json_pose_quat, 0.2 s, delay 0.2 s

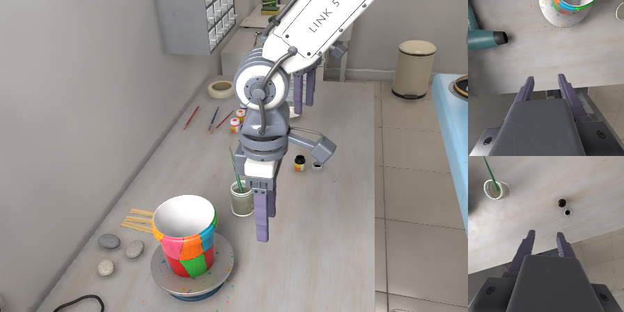R 649 -230 251, 0 0 -100, -43 -91 0, 40. L 650 220 282, 0 0 -100, 0 -100 0, 44. Camera 547 680 738, 25 -78 -57, -96 -26 -6
{"right": {"position": [0.649, -0.230, 0.251], "rotation": [0.002, 0.976, -0.218, 0.001], "gripper": 0.040}, "left": {"position": [0.650, 0.220, 0.282], "rotation": [0.001, 1.000, -0.002, 0.000], "gripper": 0.044}}

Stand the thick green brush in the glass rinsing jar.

{"done": true}
